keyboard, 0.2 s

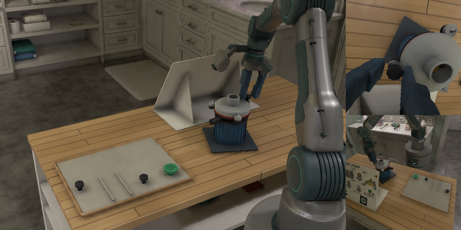R 271 638 1324, -13 99 -4, -94 -14 -32, 34. Camera 805, 1 48 88, 100 -2 0

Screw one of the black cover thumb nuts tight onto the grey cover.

> d3 r1 s5 q25
